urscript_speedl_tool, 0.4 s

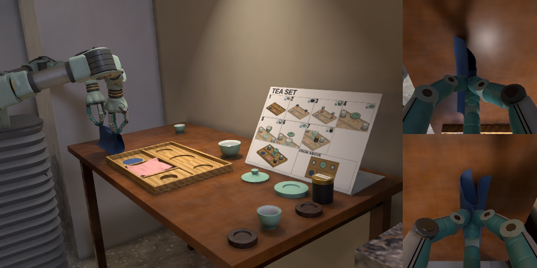R -387 334 1523, -12 98 17, -99 -10 -8, 0, tips 0 -8 148, 6 6 148, -4 6 149. L -513 334 1706, 12 98 -17, 44 10 89, 0, tips 0 6 147, 7 -6 148, -7 0 148. Base. Camera 442, -2 24 97, 100 7 0

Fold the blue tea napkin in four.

speedl(in_tool([0.003, 0.005, -0.003, 0.00, 0.00, 0.00]), a=5) # right
rq_move(255) # right
set_thumb([0.000, 0.000, 0.000]) # right
set_index([0.000, 0.000, 0.000]) # right
set_middle([0.000, 0.000, 0.000]) # right
speedl(in_tool([0.002, -0.006, -0.003, 0.00, 0.00, 0.00]), a=5) # left
rq_move(255) # left
set_thumb([0.000, 0.000, 0.000]) # left
set_index([0.000, 0.000, 0.000]) # left
set_middle([0.000, 0.000, 0.000]) # left
set_base([0.000, 0.000, 0.000])
